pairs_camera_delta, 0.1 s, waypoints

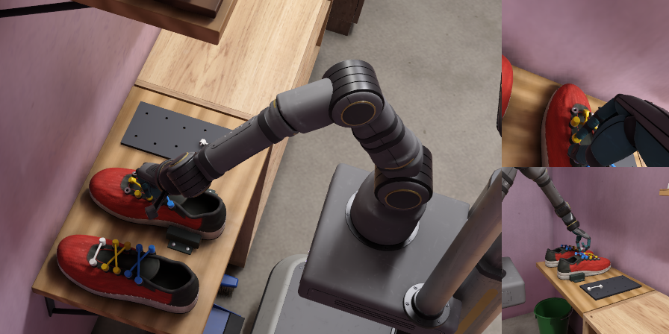R -193 58 1626, -7 58 81, -62 -66 42, 4, tips 13 26 104, 14 47 103, 5 37 62. Base. Camera 1515, 11 -54 -84

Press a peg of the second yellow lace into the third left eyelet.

position x=+1 y=+3 z=+8 rotation rx=-0.8 ry=+0.5 rz=-0.4 grip=+6 thumb thumb_x=+0 thumb_y=+0 thumb_z=+0 index index_x=-2 index_y=+15 index_z=+3 middle middle_x=+0 middle_y=+0 middle_z=+1 | base forward=+0 left=+0 turn_left=+0.0
